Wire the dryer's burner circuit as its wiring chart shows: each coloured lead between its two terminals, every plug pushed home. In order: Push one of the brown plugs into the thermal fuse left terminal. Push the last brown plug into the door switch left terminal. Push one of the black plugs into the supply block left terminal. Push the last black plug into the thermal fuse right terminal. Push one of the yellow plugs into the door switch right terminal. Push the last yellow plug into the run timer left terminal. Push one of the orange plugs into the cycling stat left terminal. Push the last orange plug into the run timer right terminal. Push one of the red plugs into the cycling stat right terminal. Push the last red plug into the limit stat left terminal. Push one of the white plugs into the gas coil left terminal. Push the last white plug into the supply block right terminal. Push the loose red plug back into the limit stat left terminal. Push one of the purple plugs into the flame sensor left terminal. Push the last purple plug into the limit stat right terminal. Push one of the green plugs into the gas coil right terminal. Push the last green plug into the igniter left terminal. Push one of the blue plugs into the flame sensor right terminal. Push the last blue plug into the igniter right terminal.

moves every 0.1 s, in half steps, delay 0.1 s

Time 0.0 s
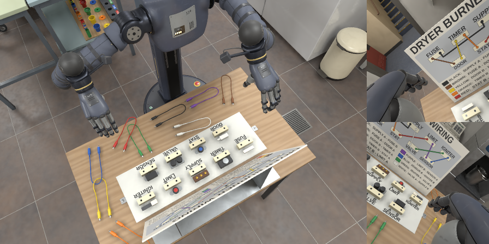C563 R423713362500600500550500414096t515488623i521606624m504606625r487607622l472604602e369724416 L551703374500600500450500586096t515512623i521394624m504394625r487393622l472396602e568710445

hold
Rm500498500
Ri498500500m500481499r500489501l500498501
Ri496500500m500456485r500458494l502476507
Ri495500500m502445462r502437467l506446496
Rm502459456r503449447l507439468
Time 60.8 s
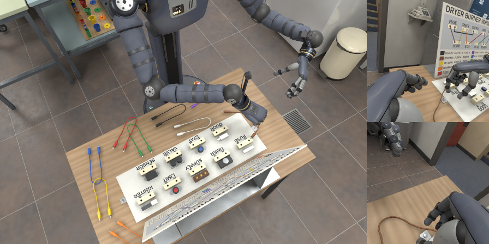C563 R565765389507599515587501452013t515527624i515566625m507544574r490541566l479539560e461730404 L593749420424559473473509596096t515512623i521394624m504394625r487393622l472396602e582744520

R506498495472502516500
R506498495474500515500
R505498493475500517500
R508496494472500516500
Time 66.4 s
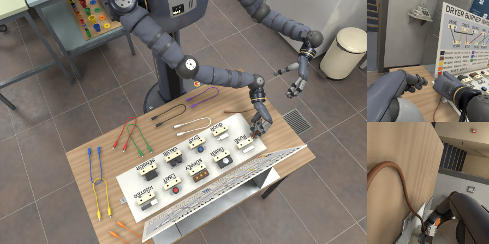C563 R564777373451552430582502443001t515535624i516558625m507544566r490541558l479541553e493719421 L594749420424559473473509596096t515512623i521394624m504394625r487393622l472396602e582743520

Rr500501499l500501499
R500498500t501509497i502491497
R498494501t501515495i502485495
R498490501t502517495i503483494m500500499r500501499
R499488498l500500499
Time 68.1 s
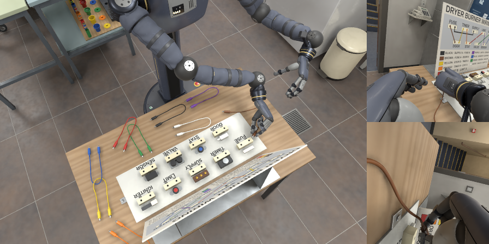C563 R564772373451552430582502443000t515537624i517557626m507545563r489543556l478542551e491718417 L594749420424559473473509596096t515512623i521394624m504394625r487393622l472396602e582743520

R494490496514504482500
R493486495520506477500t503516494
R492486493521508474500
R492486493521508474500
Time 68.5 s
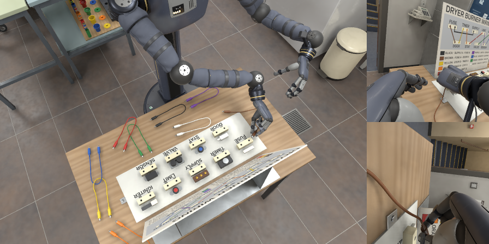C563 R563770373458569440580496440000t516537624i517557626m507545563r489543556l478542551e485718411 L593749420424559473473509596096t515512623i521394624m504394625r487393622l472396602e582743520

R492486493521506474500
R492486493521506474500e465492464
R492488493521506474500
R492486493521506474500
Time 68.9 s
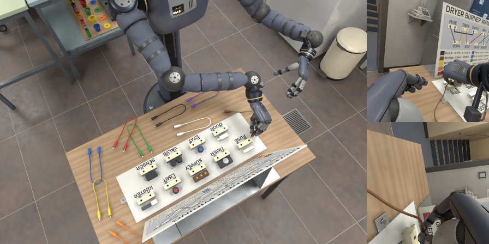C563 R562769372469582452576491436000t516537624i517557626m507545563r489543556l478542551e477717404 L593749420424559473473509596096t515512623i521394624m504394625r487393622l472396602e582744520

R490488494521508474500
R490488494522508476500
R492488493522506476500
R492490493521506474500
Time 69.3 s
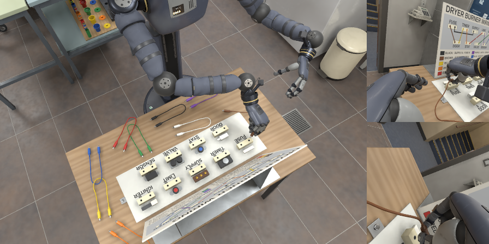C563 R560766371483593467571488430000t516537624i517557626m507545563r489543556l478542551e469719400 L593749420424559473473509596096t515512623i521394624m504394625r487393622l472396602e582744520

R492492493521506474500
R492496493521506474500e461508488
R491498491521508474500
R491500491521508474500
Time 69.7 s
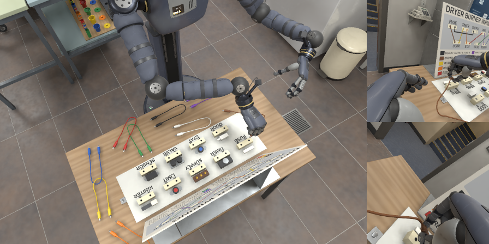C563 R559765370502599484564486424000t516537624i517557626m507545563r489543556l478542551e461722398 L593749420424559473473509596096t515512623i521394624m504394625r487393622l472396602e582744520

R491500491521506474500t504516494
R492502493521506474500
R494502492521506474500
R494504492521506474500
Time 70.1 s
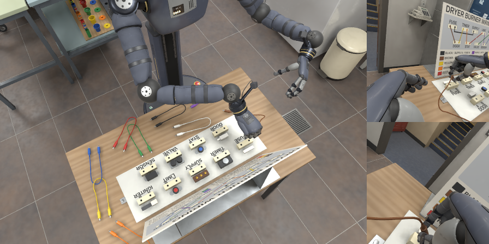C563 R559765369521598499558487419000t517536624i517557626m507545563r489543556l478542551e454726398 L593749420424559473473509596096t515512623i521394624m504394625r487393622l472396602e582744520

R493502490521506474500
R491502491521508474500
R490502494521508474500
R490504494521506474500e467514505
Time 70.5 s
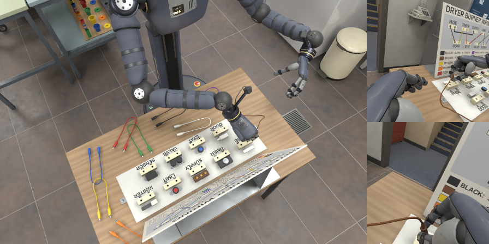C563 R558766367537592511552489415000t517536624i517558626m507545563r489543556l478542551e447730399 L594749419424559473473509596096t515512623i521394624m504394625r487393622l472396602e582744520

R492504493520506473500
R491506491521506474500
R492506493519506475500
R492508493518506478500
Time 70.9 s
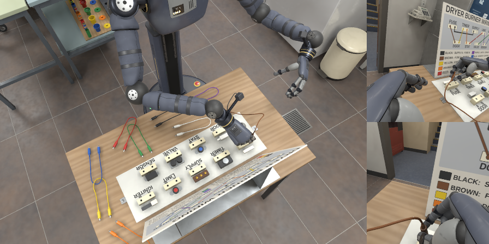C563 R557766366556579523546494411000t517536624i517558626m507545563r489543556l478542551e441733401 L593749419424559473473509596096t515512623i521394624m504394625r487393622l472396602e582744520

R494510496514506482500
R495510498510504489500
R497508499507502492500
R498508501505500493500t501516494i502483493
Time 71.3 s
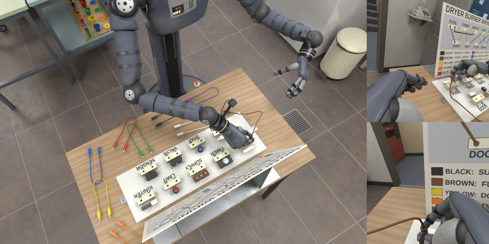C563 R556768366564572528543497410000t517536624i517558626m507545563r489543556l478542551e439735403 L593749420424559473473509596096t515512623i521394624m504394625r487393622l472396602e582744520

hold
hold
hold
hold
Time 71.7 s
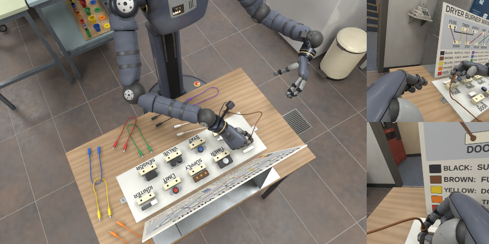C563 R556769366566570529543497410000t516536624i516557625m507545563r489543556l478542551e438735403 L593749420424559473473509596096t515512623i521394624m504394625r487393622l472396602e582744520

hold
R500504500495500498500
R501510502490500498500
R500512504492500497500
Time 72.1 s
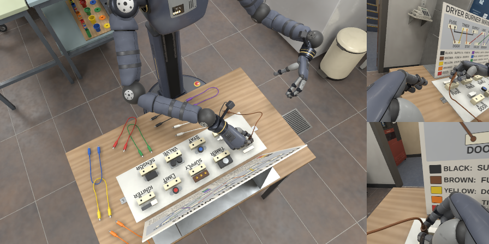C563 R556769366566570527543495410000t516536624i516557625m507545563r489543556l478542551e438736404 L594749419424559473473509596096t515512623i521394624m504394625r487393622l472396602e582744520

R499510503
hold
hold
hold
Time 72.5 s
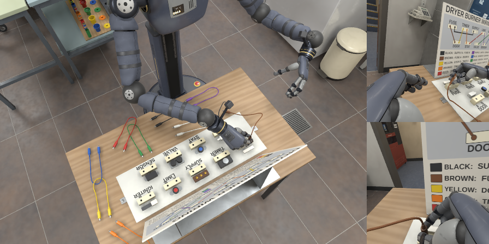C563 R556771366567570525543492410000t516536624i516557625m507545563r489543556l478542551e438737405 L593749420424559473473509596096t515512623i521394624m504394625r487393622l472396602e582744520

hold
R500504500
hold
R498504501
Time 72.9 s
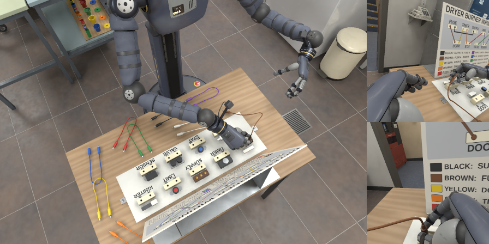C563 R556771366567570525543492410000t517536624i516557625m507545563r489543556l478542551e438737405 L593749420424559473473509596096t515512623i521394624m504394625r487393622l472396602e582744520

R498504501
hold
hold
R500504500
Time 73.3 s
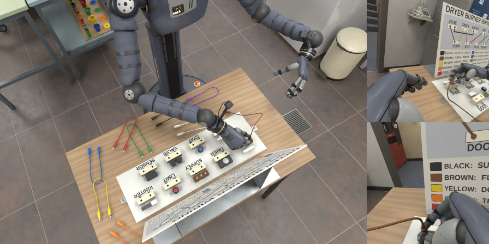C563 R556771366567570525543492410000t517536624i516557625m507545563r489543556l478542551e438737405 L593749420424559473473509596096t515512623i521394624m504394625r487393622l472396602e582744520

R500506500
hold
R500504500t500515494
hold
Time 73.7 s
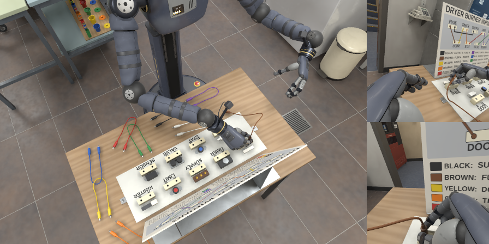C563 R556771366567570525543492410000t517536624i516557625m507545563r489543556l478542551e438737405 L593749420424559473473509596096t515512623i521394624m504394625r487393622l472396602e582744520

hold
hold
hold
R500506500
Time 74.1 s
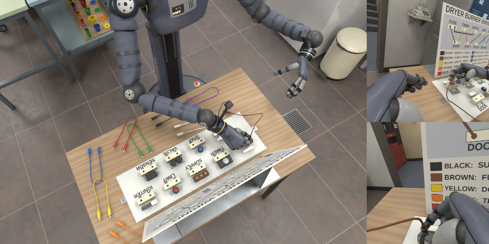C563 R556771366567570525543492410000t516536624i516557625m507545563r489543556l478542551e438737405 L593749420424559473473509596096t515512623i521394624m504394625r487393622l472396602e582744520

R500508500
hold
hold
R499506498
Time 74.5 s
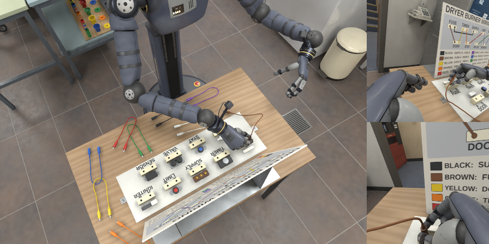C563 R556771366567570525543492410000t516536624i516557625m507545563r489543556l478542551e438737405 L593749420424559473473509596096t515512623i521394624m504394625r487393622l472396602e582744520

hold
hold
R498508501
hold
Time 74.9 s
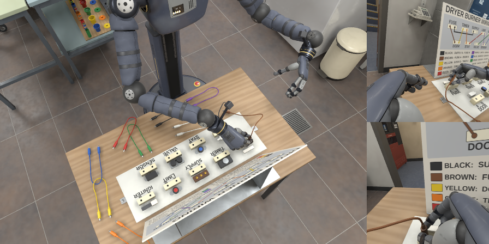C563 R556772366567570525543492410000t516536624i516557625m507545563r489543556l478542551e438737405 L593749420424559473473509596096t515512623i521394624m504394625r487393622l472396602e582744520

hold
hold
hold
R500510500
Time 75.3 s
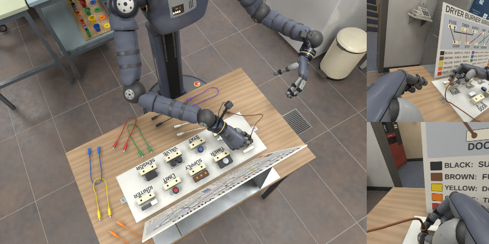C563 R556772366567570525543492410000t516536624i516557625m507545563r489543556l478542551e438737405 L593749420424559473473509596096t515512623i521394624m504394625r487393622l472396602e582744520

hold
hold
R497510499
hold
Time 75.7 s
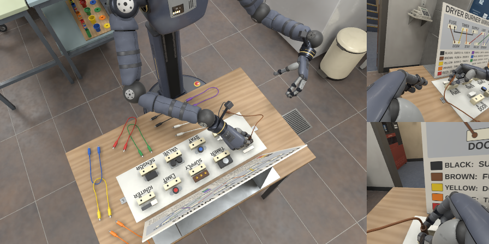C563 R556772366567570525543492410000t517536624i516557625m507545563r489543556l478542551e438737405 L593749420424559473473509596096t515512623i521394624m504394625r487393622l472396602e582744520

hold
hold
hold
Rt499515495i503483493
R500512500
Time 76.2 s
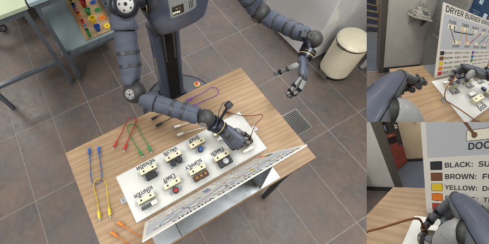C563 R556772366567570525543492410000t517536624i516557625m507545563r489543556l478542551e438737405 L593749420424559473473509596096t515512623i521394624m504394625r487393622l472396602e582744520

hold
hold
hold
hold
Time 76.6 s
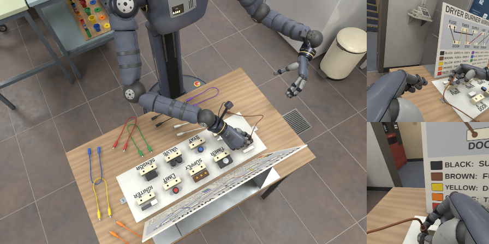C563 R556772366567570525543492410000t516536624i517557625m507545563r489543556l478542551e439737405 L593749420424559473473509596096t515512623i521394624m504394625r487393622l472396602e582744520

hold
R497514499
hold
R497514499
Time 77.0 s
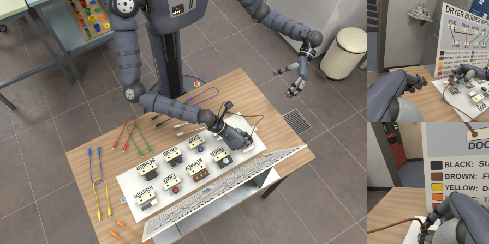C563 R556772366567570525543492410000t516536624i517556625m507545563r489543556l478542551e439737405 L593749420424559473473509596096t515512623i521394624m504394625r487393622l472396602e582744520

R497514499
hold
hold
R497516499
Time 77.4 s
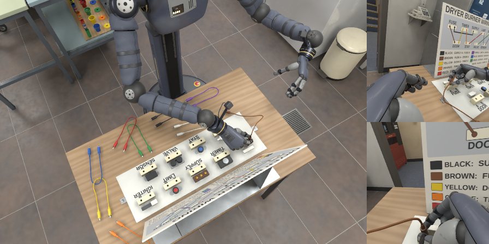C563 R556772366567569525543491410000t516536624i517556625m507545563r489543556l478542551e439737405 L593749420424559473473509596096t515512623i521394624m504394625r487393622l472396602e582744520

R497518499
hold
hold
hold
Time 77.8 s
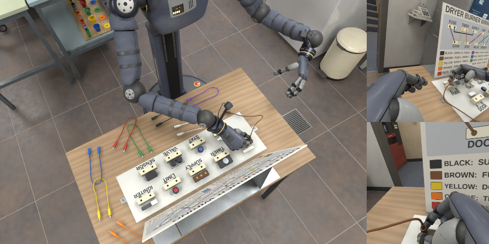C563 R556773366567570525543492410000t517536624i517556625m507545563r489543556l478542551e439738405 L593749420424559473473509596096t515512623i521394624m504394625r487393622l472396602e582744520

hold
hold
hold
R499508498
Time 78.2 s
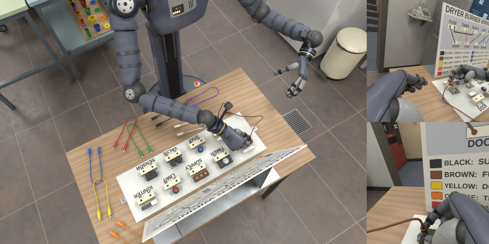C563 R556773366567570525543492410000t517536624i517556625m507545563r489543556l478542551e439738405 L593749420424559473473509596096t515512623i521394624m504394625r487393622l472396602e582744520

R499504498
R498502501
R498500501
R497496499
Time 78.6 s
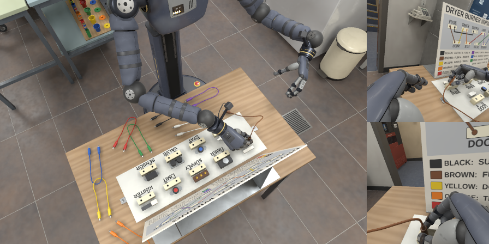C563 R556773366567570526543492410000t516536624i516557625m507545563r489543556l478542551e438738405 L594749420424559473473509596096t515512623i521394624m504394625r487393622l472396602e582744520

R497494499
hold
hold
hold
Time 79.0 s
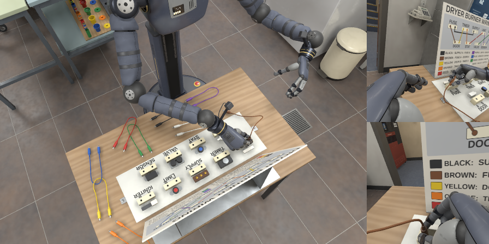C563 R556773366566570526543492410001t515535624i516556625m507545563r489543556l478542551e438737405 L594749419424559473473509596096t515512623i521394624m504394625r487393622l472396602e582744520

R500498500t500508498i501492497
R500500500t501500500i501500500
Rt500499500i500502500
Rt500498500i500503500
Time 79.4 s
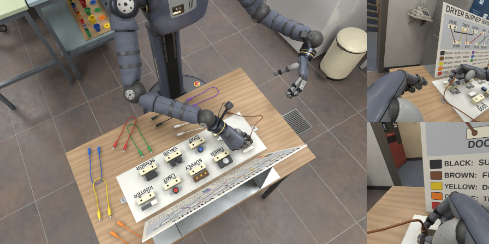C563 R556773366567570526543492410003t516534625i517558625m507545563r489543556l478542551e438737405 L593749420424559473473509596096t515512623i521394624m504394625r487393622l472396602e582744520

Rt500497500i499503500
Rt500494500i499506500m500500502r500499502l500499501
Rt500496500m500499506r500500504l501497503
Ri499504500m500499504r500499505l500498505
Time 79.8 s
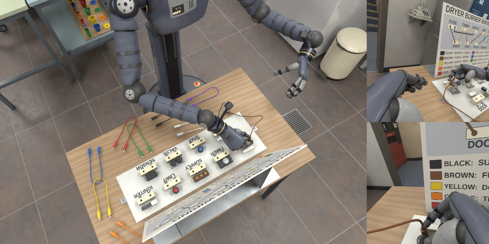C563 R556773366567570526543492410009t515529625i516563625m507545564r490542557l478541551e438737405 L594749419424559473473509596096t515512623i521394624m504394625r487393622l472396602e582744520

R498498501t500499500m499499507r501497505
R492486497r501497504l500500502
R487474495501502502500m500500505r500498503l501500502e483488488
R481464498501504506500m500500502r500500502
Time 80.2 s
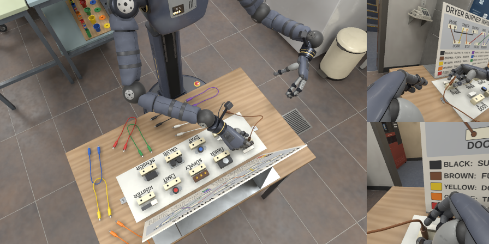C563 R555771366567570525542492410011t515528624i515566625m506544572r490540563l478539556e437736404 L594749420424559473473509596096t515512623i521394624m504394625r487393622l472396602e582744520

R478460504500506513500m500500502r500500502
R477464513500510522500l500500502
R481470520500514527500r500501501
R482472522500516529500r500501501l500500502
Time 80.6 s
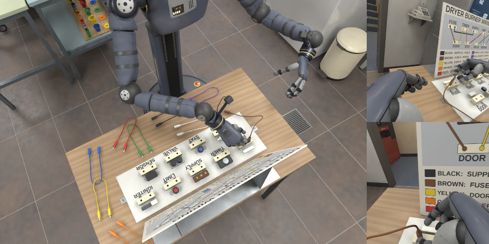C563 R550763367559578522537497407011t515528624i515566625m506543574r490539565l479539558e435735403 L593749419424559473473509596096t515512623i521394624m504394625r487393622l472396602e582744520

R482472522500514529500
R482474522500514529500
R484476521500514529500
R484474521500514529500
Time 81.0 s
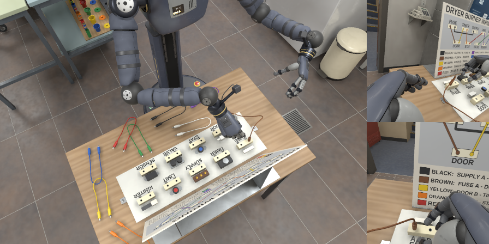C563 R545757372543589515525505403011t515528624i515566625m506543574r490540566l479539560e440733401 L593749419424559473473509596096t515512623i521394624m504394625r487393622l472396602e582744520

R484476521500514529500
R488490526501514530500
R494506529501514530500
R500514533500514529500
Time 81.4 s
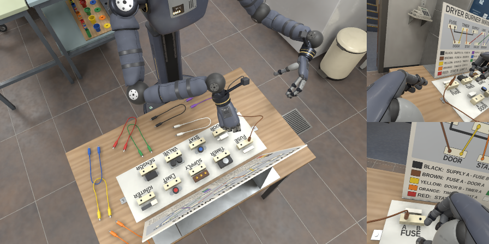C563 R542755376527596512515508401011t515528624i515566625m506543574r490540566l479539560e448730400 L593749420424559473473509596096t515512623i521394624m504394625r487393622l472396602e582744520

R503516534500514529500
R503514534500516529500
R501514535500514529500e555486509
R500514533500514529500e553478504
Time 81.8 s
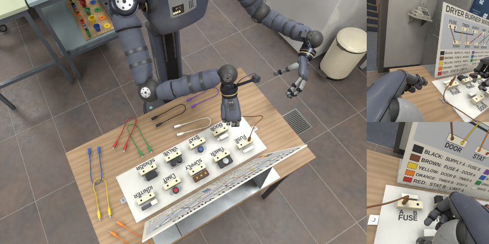C563 R541758383508599511501511401011t515528624i515566625m506543574r490540566l479539560e460728402 L594749420424559473473509596096t515512623i521394624m504394625r487393622l472396602e582744520

R499514531500514529500e552472502
R500512533500514529500e554466501
R502512532500514529500e555448494
R504514531500514529500e558426486
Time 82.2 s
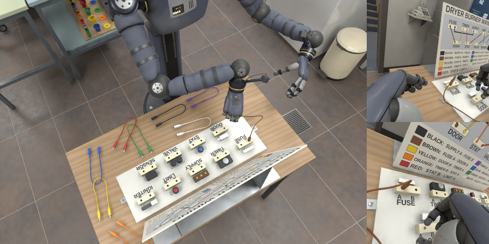C563 R540761390488599511489510401011t515528624i515566625m506543574r490540566l479539560e471720401 L593749419424559473473509596096t515512623i521394624m504394625r487393622l472396602e582744520

R503514530500514529500e562420490
R500514529500516529500e564432505
R502516528500516529500e564446523
R500520529501514526500e560462533
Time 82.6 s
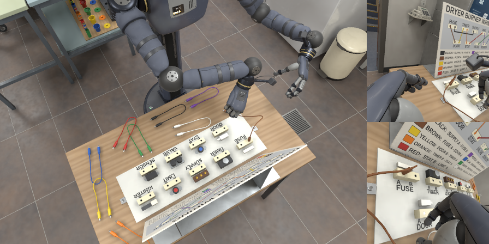C563 R540765397469594513476505403011t515528624i515566625m506543574r490540566l479539560e484706402 L593749419424559473473509596096t515512623i521394624m504394625r487393622l472396602e582744520

R498526528500514524500e554478539
R492536521501512521500
R493542514501508517500
R496538511502506513500
